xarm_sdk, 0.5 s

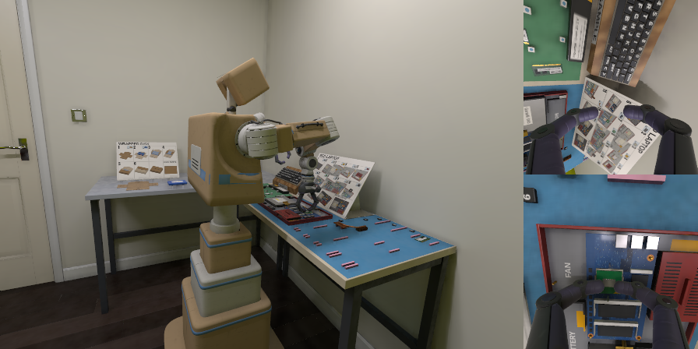R 387 -50 21, 1 -5 -100, -100 0 -1, 12, tips 0 -17 130, 0 12 130. L 491 315 213, 62 -17 -76, 77 31 56, 32, tips 0 25 130, 0 -24 130. Base. Camera -288 -928 400, 43 88 -19, 90 -43 4
right.set_servo_cartesian([387.4, -50.0, 20.6, -179.3, -2.7, -90.0])
right.set_gripper_position(81)
right.move_thumb(0.0, -16.8, 130.0)
right.move_index(0.0, 11.8, 130.4)
left.set_servo_cartesian([490.9, 315.5, 212.8, 143.9, 18.8, 98.8])
left.set_gripper_position(216)
left.move_thumb(0.0, 24.7, 130.2)
left.move_index(0.0, -24.0, 130.5)
base.move(0.0, 0.0, 0.0)

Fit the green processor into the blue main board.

right.set_servo_cartesian([386.9, -50.3, 21.1, -179.5, -2.8, -90.0])
right.set_gripper_position(124)
right.move_thumb(0.0, -21.0, 130.5)
right.move_index(0.0, 15.6, 130.7)
left.set_servo_cartesian([491.2, 315.5, 212.5, 143.9, 18.7, 98.8])
left.set_gripper_position(217)
left.move_thumb(0.0, 25.1, 130.3)
left.move_index(0.0, -24.4, 130.9)
base.move(0.3, 0.2, 0.0)
